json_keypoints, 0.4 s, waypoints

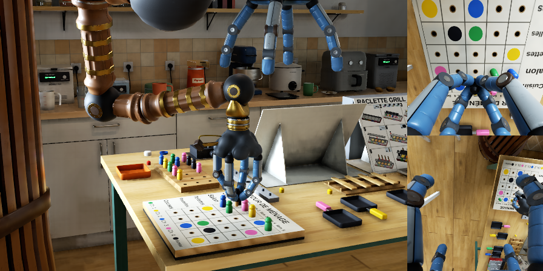R 581 92 477, 0 0 -100, 0 100 0, 195, tips 0 -110 179, 109 0 179, 0 109 179, -109 0 179. L 434 345 100, 0 0 -100, -99 11 0, 12, tips 0 15 178, 16 0 178, 0 -17 179, -16 0 178. Camera 748 -871 551, -31 92 -23, 95 32 0
{"right": {"points": [581.0, 92.0, 597.0, 580.8, -15.9, 477.3, 580.8, 199.5, 476.8], "thumb": [0.0, -109.6, 178.9], "index": [109.4, -0.1, 179.0], "middle": [0.0, 109.4, 179.0], "ring": [-109.4, -0.1, 179.0]}, "left": {"points": [434.6, 345.3, 219.8, 418.1, 346.9, 99.8, 450.4, 343.3, 99.7], "thumb": [0.0, 14.9, 178.3], "index": [16.1, -0.3, 177.5], "middle": [-0.3, -17.2, 178.6], "ring": [-16.1, 0.1, 177.9]}}

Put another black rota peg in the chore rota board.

{"right": {"points": [580.7, 92.5, 597.1, 580.7, -15.5, 477.3, 580.3, 199.9, 476.8]}, "left": {"points": [432.5, 346.7, 183.8, 422.1, 347.6, 63.8, 442.5, 345.3, 63.8], "thumb": [0.0, -2.1, 168.3], "index": [-5.5, 0.5, 164.5], "middle": [-0.3, 8.6, 162.7], "ring": [5.9, -0.8, 163.9]}}
